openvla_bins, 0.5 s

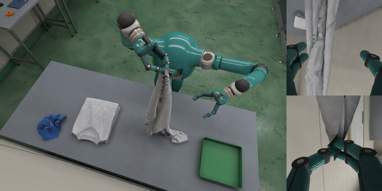R 73 -95 599, 59 80 -9, 78 -54 30, 0, tips 0 -4 142, 12 5 144, -12 9 145. L 328 65 917, -80 50 32, 33 83 -45, 99, tips 0 58 146, 12 -58 147, -12 -58 147. Base. Camera 1218, 1 -47 -88

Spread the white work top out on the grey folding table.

128 128 128 128 128 128 0 128 128 128 128 128 128 128 128 128 65 119 156 120 100 103 156 128 118 128 128 138 128 128 138 128 128 128 128
